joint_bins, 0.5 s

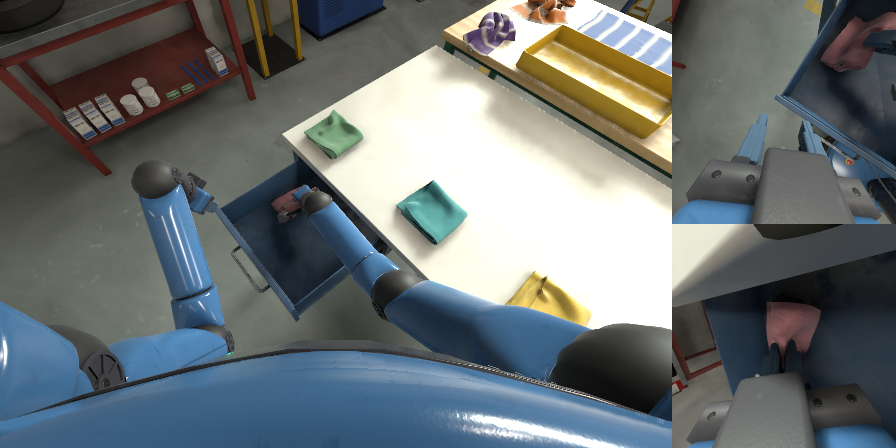R joints -32 26 52 -5 -38 83, 626 109 714, 57 29 -77, -55 -56 -62, 10. L joints 17 7 118 3 -102 -46, 511 336 890, 39 6 -92, -45 -86 -25, 46. Torso joints 636. Base. Head 0 62. Camera 95 0 1544, 47 0 -88, 0 -100 0

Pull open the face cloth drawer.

132 116 129 130 142 124 18 128 128 128 128 128 128 124 128 128 128 128 128 128
